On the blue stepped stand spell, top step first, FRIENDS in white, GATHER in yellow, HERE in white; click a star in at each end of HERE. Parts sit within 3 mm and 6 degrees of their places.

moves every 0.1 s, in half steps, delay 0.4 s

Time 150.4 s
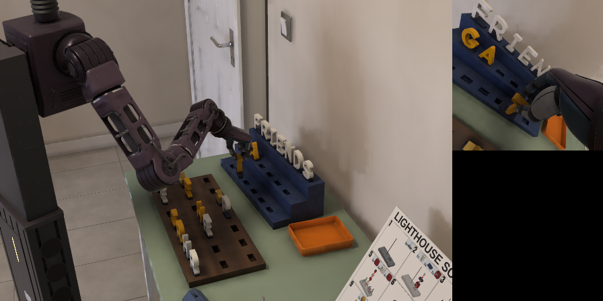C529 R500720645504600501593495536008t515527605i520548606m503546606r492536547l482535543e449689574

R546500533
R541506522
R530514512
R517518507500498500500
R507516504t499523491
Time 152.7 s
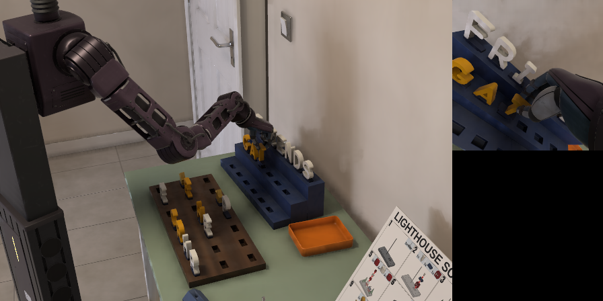C529 R517726667505600502592495538008t513527605i520548605m505547606r492536547l482535543e458686599

R497508501
R498508499
R498508499
R498508499
R500508500
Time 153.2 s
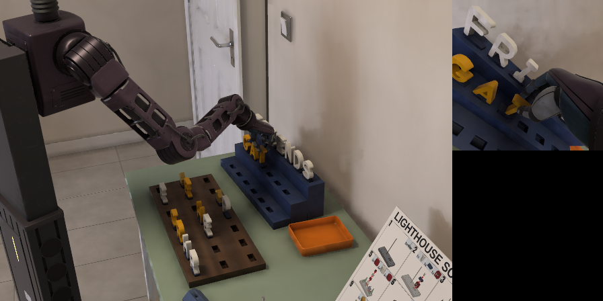C529 R517728667505600502592494539008t512527605i520548605m505548606r492536547l482535543e458686599

hold
R498498499
hold
hold
hold
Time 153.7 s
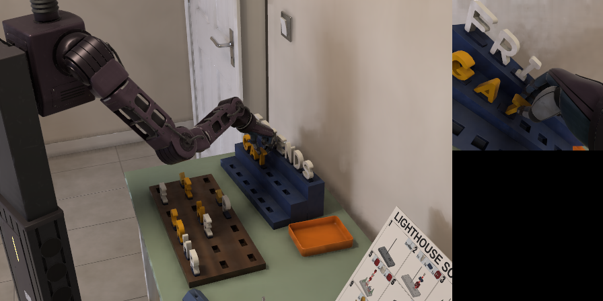C529 R517730667505600502592494539008t512527605i520547605m505548606r492536547l482535543e457686599

hold
hold
Rt500513496i498494498m500493497
Rt500501500i500499500m500499500
Rt500498500i500502500m500502500
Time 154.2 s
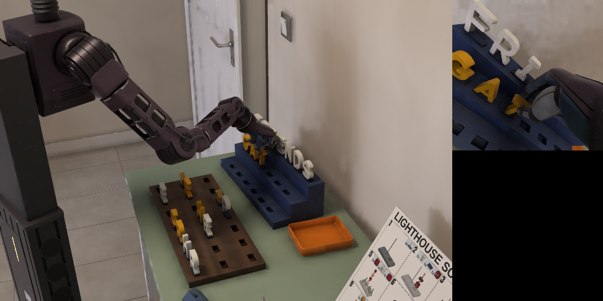C529 R517729666505600502592494539008t512527605i520547605m505548606r492536547l482535543e457686599

Rt500496500i500504500m500504500
Rt500492499i501510500m500511499r500500501l500500501
Ri500510500m500511499r500499504
Rt500497500i500507500m500507499r500497504l500498504
Rr500499504l500499503
Rt501502500m500499500r500500502l501498503
Rr500500502l501499503
hold
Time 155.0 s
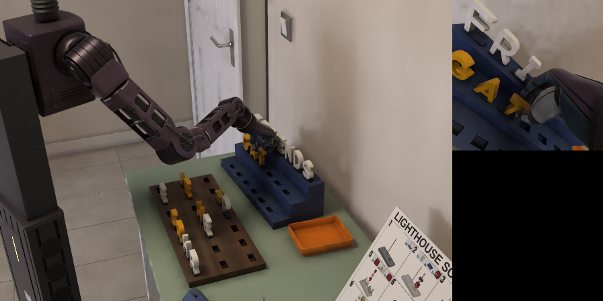C529 R517730666505600502592495539025t512519604i521556606m505557606r492536548l482535544e457686599

Rr500500502
Rr500500502l500500501
R497494501l500500501
R496484501
R496470499r500500501
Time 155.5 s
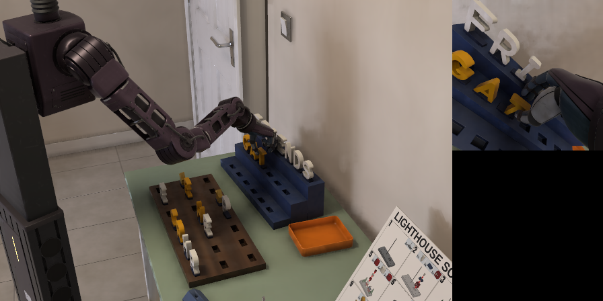C529 R517730666505600502592494539026t513520604i520559605m505558605r492534553l482533549e457686599

R495462496
R490460491
R479468479
R467482466
R456496454499502502500
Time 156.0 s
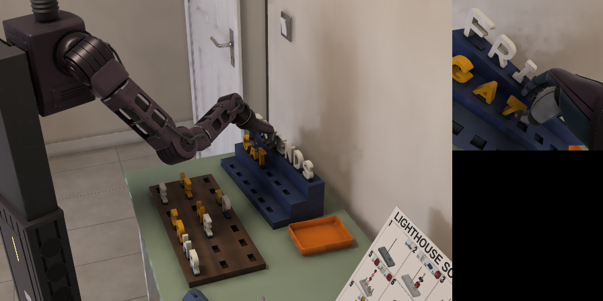C529 R517726666505600502592494539026t513520604i520559605m505558605r492534555l482532550e458686599

R448504446
R440512439500504500500
R435516435
R434516431500504500500
R436516431e460498422
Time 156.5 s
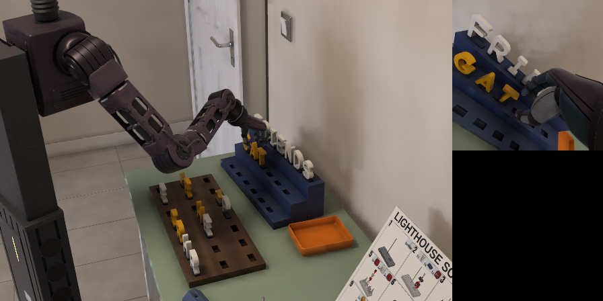C529 R510720658505600502592495538026t513520604i520559605m505558605r492534555l482533550e456687590

R440518433499504502500
R441518433499504502500
R440516433498504499500
R440514433498504499500
R439514435
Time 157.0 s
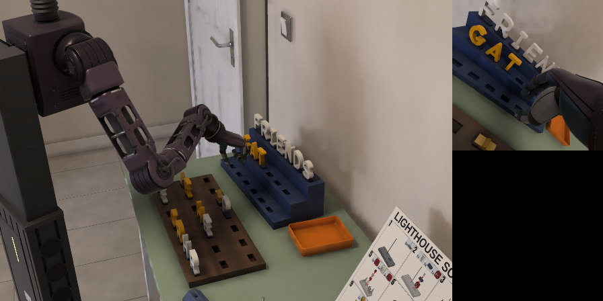C529 R493724641505600502593494536026t513520604i520559605m505558605r492534555l482533550e444690571

R445516441500502500500e457470438
R451524449500502500500
R462532461
R471538472
R480544483
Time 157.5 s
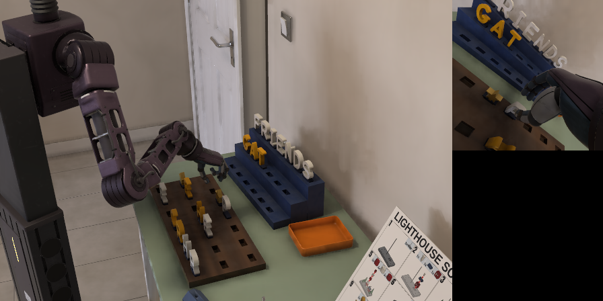C529 R477728623505600502594494533026t513520604i520559605m505558605r492534555l482533550e431686552

R490550493
R496548499
R499542502
R499534502
R499526502500502500500
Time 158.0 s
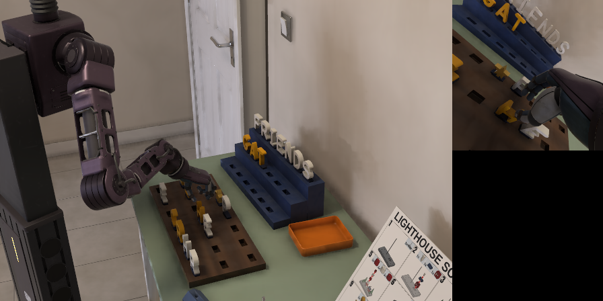C529 R470738614505600502595494532026t513520604i520559605m505558605r492534555l482533550e421682544

R499516502
hold
hold
R499500502
hold
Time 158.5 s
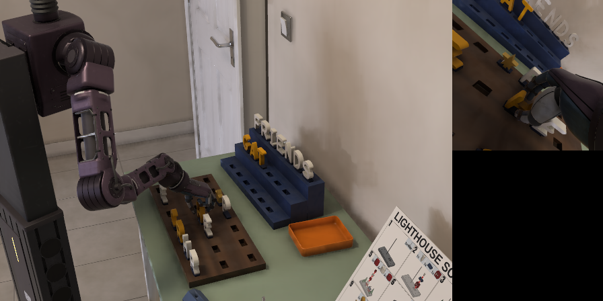C529 R469747614505600502595494531026t513520604i520559605m505558605r492534555l482533550e418685547

hold
hold
R501500503
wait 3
Rt500504500i500494500m500495500
hold
Ri500494500m500494500
Rt500504501i500494500m500494500
Ri500494500m500494500
Rt500504500i500494500m500494500
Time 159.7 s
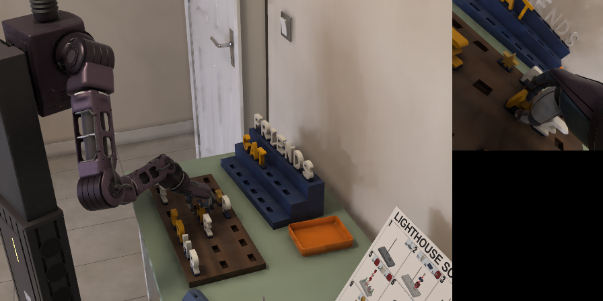C529 R469747614505600502595494531025t513521604i520558606m505558606r492534555l482533550e418685547

Rt500502499i499493499m500494499
Rt500510497i499496498m500497498
R499502502t501519494i498493497m499494496r500500498l500501498
Rt503527490i498491496m499491495l501500498
Rm499490495r500500498
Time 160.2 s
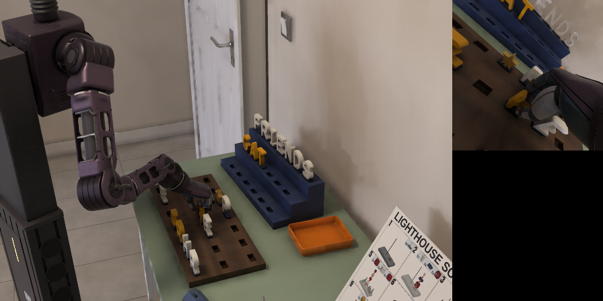C529 R470747614505600502595494531012t513525605i521549606m505549606r492534555l482533550e418685547

Rt503523491i497489496m500489495r500500498l501500498
Ri497488495m500489494r500500498
Rr500500498l500500498
hold
R499498502r500500498l500500498
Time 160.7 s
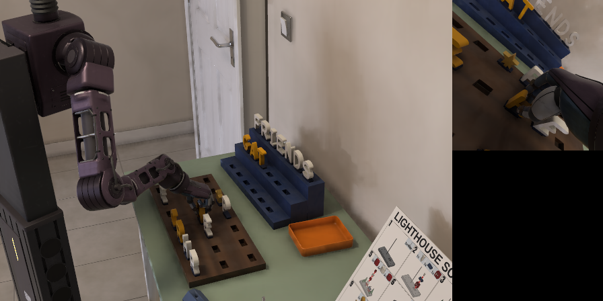C529 R469748614505600502595494531008t513527605i521548606m505548605r492534553l483533548e418685547

R499494502
R499486502e511492491
R500474500r500500498l500501499
R500462500
R499450502
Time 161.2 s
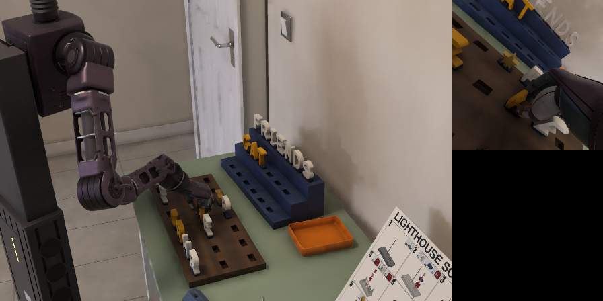C529 R469748614505600502595494531008t513527605i520548605m506548605r492534551l483533546e418685547

R501442503
R501438504r500501499l500501499
R505440510
R514450515498498499500
R527464527
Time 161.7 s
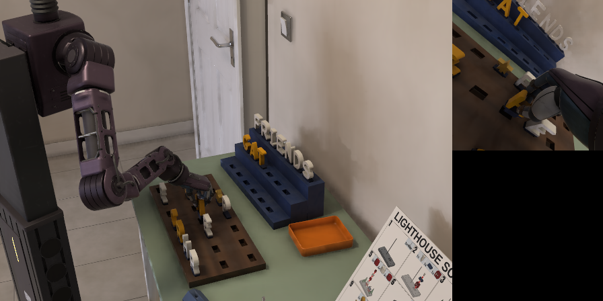C529 R469740614505600502595494531008t513527605i520548605m506548605r492534548l482534544e420682544

R542478539499498502500t504523491r499501499
R553490550499498502500e555520545
R563498560500496500500
R568500563
R571502567500496500500
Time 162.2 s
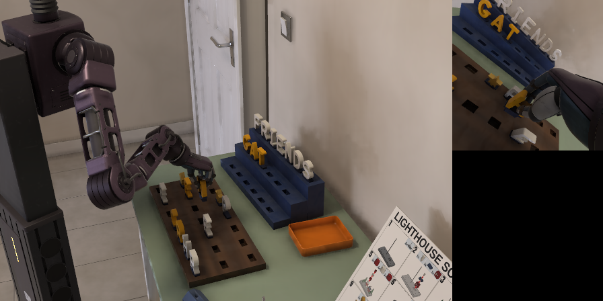C529 R473726617506600502595494532008t513527605i520548605m506548605r492535548l482535543e426681544

R573500567500496500500
R578498567501496498500
R576500566
R572502565502498501500
R566502557502496501500
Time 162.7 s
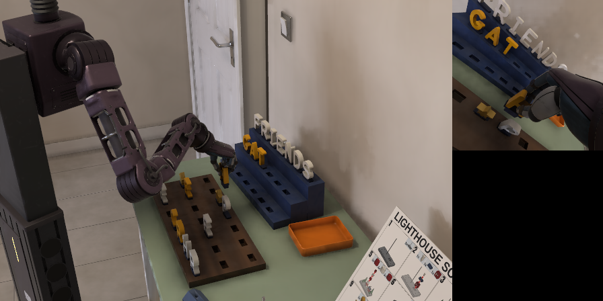C529 R489725631505600501594495534008t513527605i520548605m506548605r491536547l482535543e440687560

R563502547
R558502535501498498500
R548502526
R539506516
R528514511
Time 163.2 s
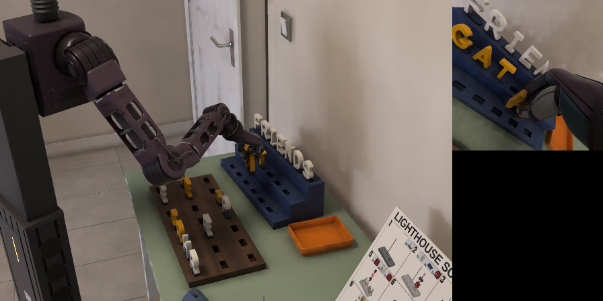C529 R509726648504600502593496537008t513527605i520548605m506548605r491536547l482535543e452688579

R517518507
R505518504
R497514501
hold
R498502499
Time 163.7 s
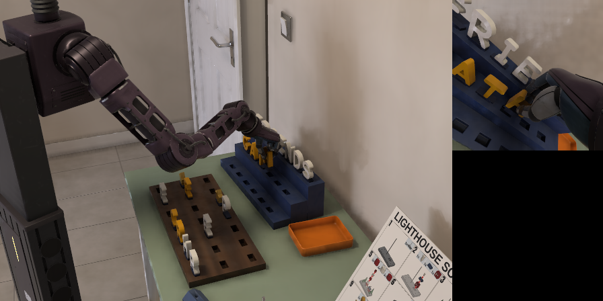C529 R521728654504600502592495538008t513527605i520548605m506548605r491536547l482535543e458685589

Re506496495
hold
hold
hold
hold
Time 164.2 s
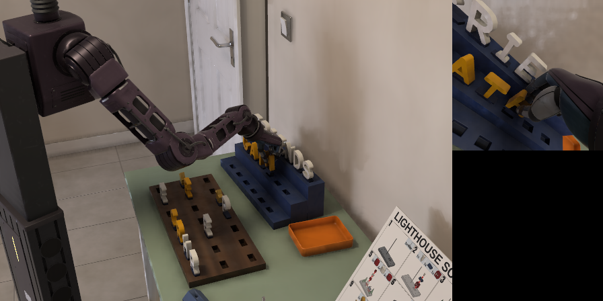C529 R522731655505600502592495538008t513527605i520548605m506548605r491536547l482535543e458686590

hold
R496498499t502524490i498490495m498490495
hold
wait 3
R497500501
R495502503
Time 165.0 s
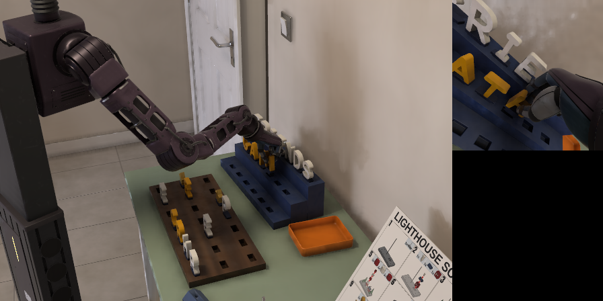C529 R522731654505600502592495538008t513527605i520548605m505548605r491536547l482535543e459685589

R495504503
R497504501
R497504501
R497504501
R497506501
R498506499
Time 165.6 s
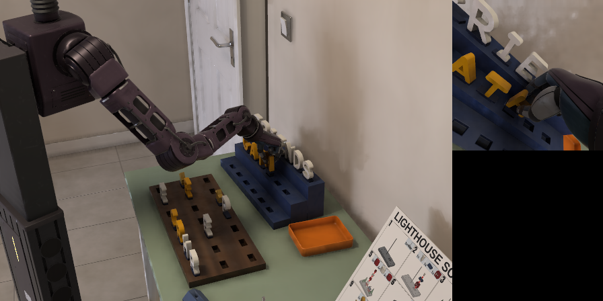C529 R522731654505600502592495538008t513528605i520548605m504548605r491536547l482535543e458685590

R498508499
R499510502t502523491i498489496m500491496
R499510502
R497506501
hold
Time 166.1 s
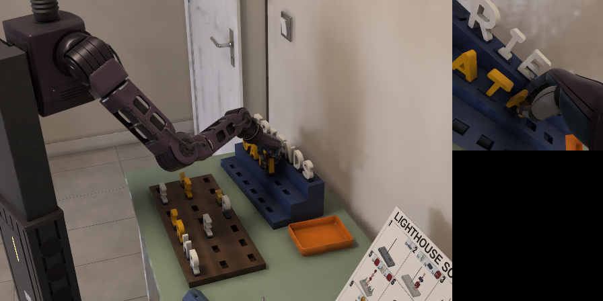C529 R521733654505600502592495538008t513528605i520548605m504548605r491536547l482535543e458686590

hold
hold
Rt502518493i497491497m500492496
Rt500507498i499497499m500497499
Rt500499500i500501500m500501500
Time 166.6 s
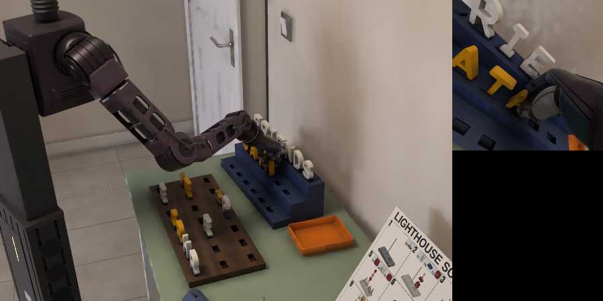C529 R522735655505600502592495538008t513528605i521548605m504548605r491536547l482535543e458686591

Rt500497500i501503500m500503500
Rt500495500i501505500m500505500
Rt500493500i500508500m500509500r500498502l500498502
R499500502t500495500m501507500r500498505l500498504
Rt500498500i499504500m501504500r500498505l501498505
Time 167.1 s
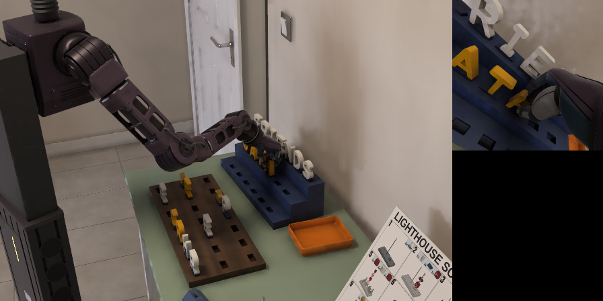C529 R521735655505600502592495538011t513526605i521550605m504550606r491536547l482535543e458686591

Rr500500503l500500502
Rt500501500m501504501r500500502l500500501
Rm501505501r500500502l500500501
Rm502506501l501499502
R499500502499498502500r500500502l501500501
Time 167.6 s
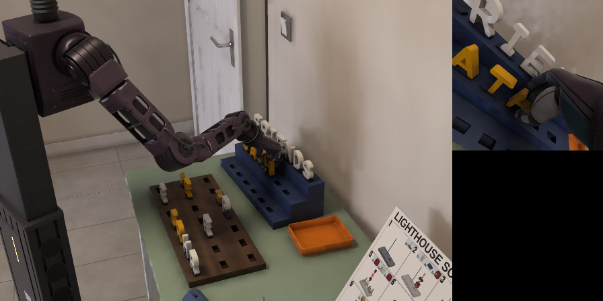C529 R521735654505600502592495538024t512520605i521558605m504555605r491533552l482533547e457686591

Rm501506501l500500501
Rm501506501r500500502l500500501
R501498504l500500501
R501488504m501506501
R501476504
R501462503m500505501
R500452500
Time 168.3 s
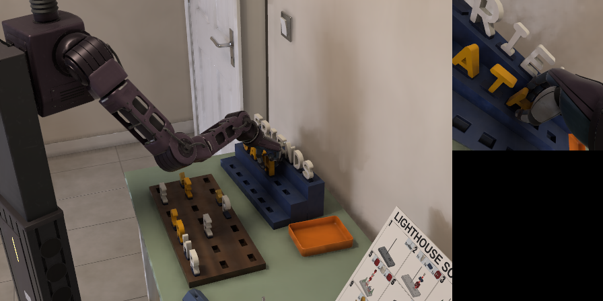C529 R521735654504600502592495538024t513521605i520558605m506556605r491533555l482532549e458686590

R492450499m499497500
R485452500
R471466499502502501500m499496499
R455478496
R437492493504502501500
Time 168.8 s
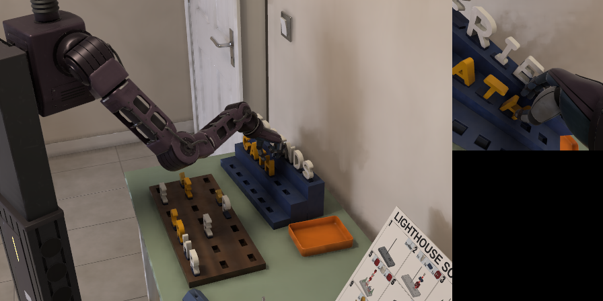C529 R521727654504600502592495539027t513521605i520558605m506562606r491533556l482532550e459685589

R425502491506502502500
R413510489508502502500
R407514489510502503500
R405518489509502505500e448518460
R405520489509504505500
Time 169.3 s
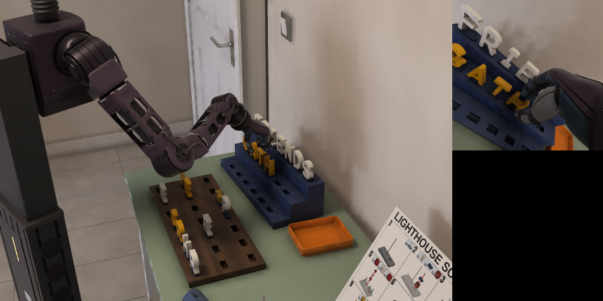C529 R511721653504600504593495537024t513521605i520558605m505558605r491533556l482532550e456686584

R407520487509504505500
R409520488510502503500
R411520489510502503500
R413520489508502502500
R421522492506502502500
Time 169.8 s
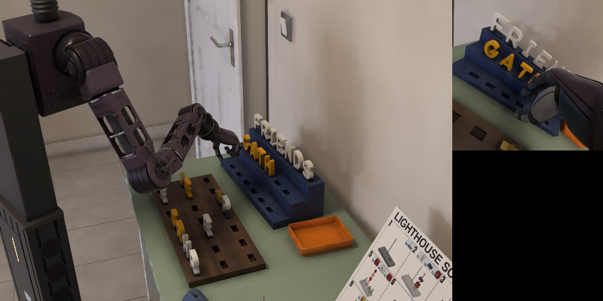C529 R487725650501599513594495534024t513521605i520558605m505558605r491533556l482532550e442692574

R431526493505502504500
R449534494e461500484
R465540497502500501500
R481542500
R493538502
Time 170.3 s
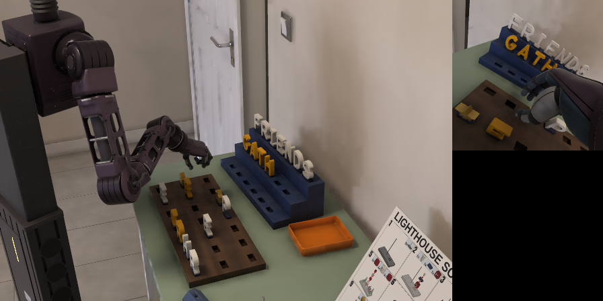C529 R465730647499598520595494532024t513521605i520558605m505558605r491533556l482532550e424695567

R497530503
R499522502
R499512502
hold
hold
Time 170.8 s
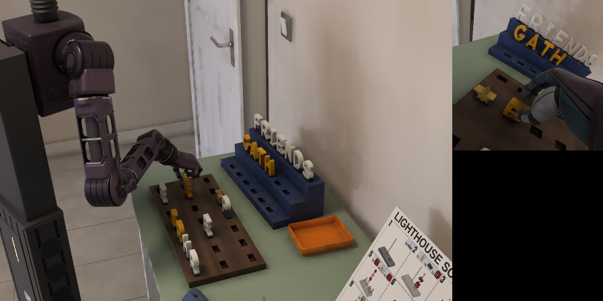C529 R458740647499598522595494532024t513521605i520558605m505558605r491533556l482532550e417695565

R499500502
hold
hold
R501502503
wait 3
Rt500505500i500494500m500495500
hold
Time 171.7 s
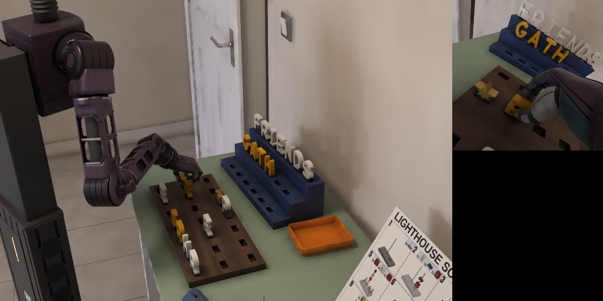C529 R458742647499598522595494532024t513521605i520558605m505558605r491533556l482532550e416696565

Rt500505500i500494500
Rt500505500i500494500m500495500
Rt500505500i500494500m500495500
Rt500505500i500494500
Rt500502499i499497499m500499500
Rt501511496i498495497m500497498r500500499
